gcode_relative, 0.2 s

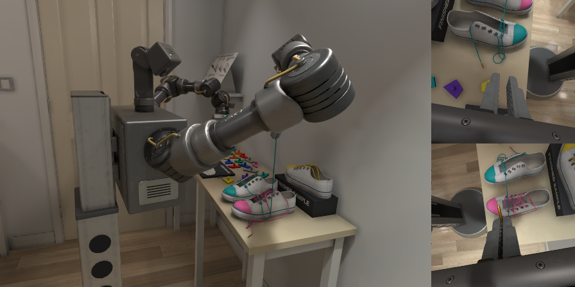R 410 -231 328, 3 47 -88, 100 -9 -1, 2. L 467 178 215, -12 -58 -81, -98 20 0, 12. Base. Camera -154 -898 507, 45 86 -25, 89 -46 4

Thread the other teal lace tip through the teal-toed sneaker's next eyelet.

T1 G91 G1 X7.4 Y32.1 Z-50.3 A-9.3 B1.2 C-1.6 S0.5
